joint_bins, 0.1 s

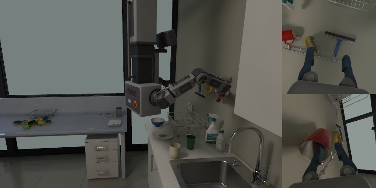R joints 134 23 3 73 -47 -20 -40, 581 -180 1379, 59 71 -37, -78 63 -3, 30. L joints 147 -3 -39 114 -69 21 -34, 494 248 1358, 85 -40 -34, 42 91 0, 72. Torso joints 708. Base. Camera -522 -1096 1628, 42 89 -20, 90 -43 0

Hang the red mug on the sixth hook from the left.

146 129 117 153 127 133 120 248 128 128 128 128 128 128 128 255 128 128 128 128
